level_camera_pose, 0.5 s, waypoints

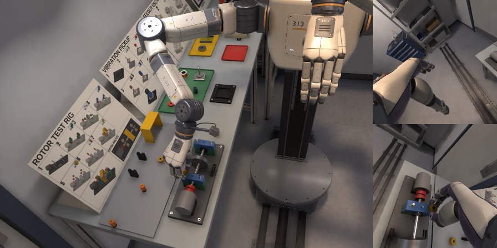R -144 852 575, 1 100 -1, -58 0 -81, 15, tips 15 31 124, 24 61 126, 5 61 125, -10 43 56, -22 42 51. L 199 462 524, 0 100 0, 30 0 95, 96, tips 15 12 123, 21 -106 124, 4 -106 125, -13 -107 122, -28 -104 102. Base. Camera 948, -12 73 68, 99 16 0
R464713394501600499442500419015t500500500i500500500m500500500r500500500l500500500 L550615381500600500530500595096t500500500i500500500m500500500r500500500l500500500 B500500500

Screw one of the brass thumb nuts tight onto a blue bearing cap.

R464713394500600500403500525001t503519494i498488496m500489495r500499500
